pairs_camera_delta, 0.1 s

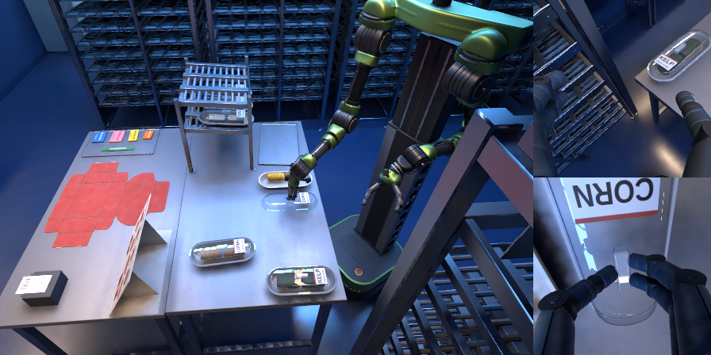R 121 94 1675, -12 77 62, 7 63 -77, 9, tips 0 -13 144, 12 14 145, -12 14 145. L 449 110 1280, -37 90 -21, -75 -15 65, 116, tips 0 68 146, 12 -66 147, -12 -66 147. Base. Camera 1289, 0 -72 -69

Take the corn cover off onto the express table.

R: position x=+0 y=+12 z=+11 rotation rx=-0.3 ry=+0.2 rz=+0.0 grip=-9 thumb thumb_x=+0 thumb_y=+14 thumb_z=-7 index index_x=+0 index_y=-13 index_z=-5 middle middle_x=+0 middle_y=-12 middle_z=-5 | L: position x=+0 y=+0 z=+0 grip=-1 thumb thumb_x=+0 thumb_y=-1 thumb_z=+0 index index_x=+0 index_y=+0 index_z=+0 middle middle_x=+0 middle_y=+0 middle_z=+0 | base forward=+0 left=+0 turn_left=+0.0
